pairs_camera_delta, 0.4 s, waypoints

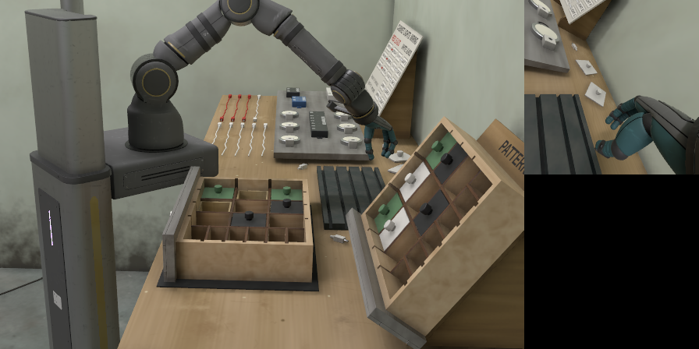R 291 -51 1748, 3 94 33, 87 -19 46, 29, tips 12 18 104, 18 60 105, 4 60 105. Base. Camera 593, 1 -95 -32

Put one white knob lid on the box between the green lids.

position x=+93 y=-18 z=+110 rotation rx=+0.4 ry=+18.7 rz=+5.7 grip=+1 thumb thumb_x=+0 thumb_y=-1 thumb_z=+0 index index_x=+0 index_y=+0 index_z=+0 middle middle_x=+0 middle_y=+0 middle_z=+0 | base forward=+0 left=+0 turn_left=+0.0
